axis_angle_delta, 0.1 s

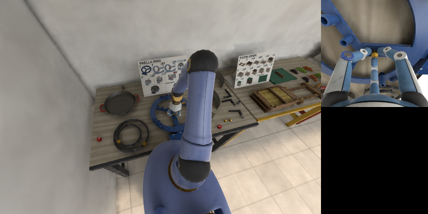R 459 -91 46, 0 0 -100, -89 46 0, 19, tips 0 -17 147, 15 8 146, -16 9 146. Base. Camera 11 133 807, 57 -15 -81, -25 -97 0

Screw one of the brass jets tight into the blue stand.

position: 0.0 0.0 0.0; rotation: 0.00 0.00 1.00 10.0; gripper: 1.1; thumb: 0.0 0.5 0.0; index: -0.4 -0.2 0.0; middle: 0.4 -0.2 0.0
